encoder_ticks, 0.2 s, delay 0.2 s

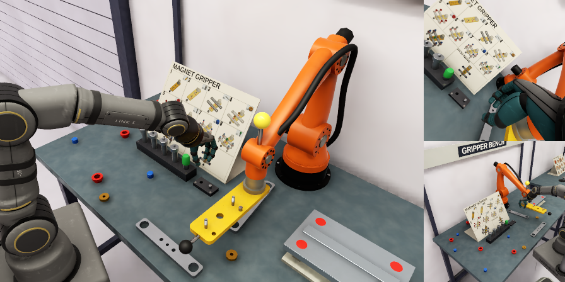R joints -3 2 -7 112 22 33 -34, 498 21 191, 0 0 -100, 96 27 0, 20, tips 13 23 105, 18 56 105, 4 56 105. Torso joints 552. Base. Camera 146 -597 782, 42 68 -60, 86 -52 1
2014,2071,1973,3321,2299,2419,1658,20,13,23,105,18,56,105,4,56,105,552,0,0,2048

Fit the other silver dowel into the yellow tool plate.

1988,2220,2019,3300,2334,2277,1665,20,13,23,104,18,56,105,4,56,105,552,0,0,2048
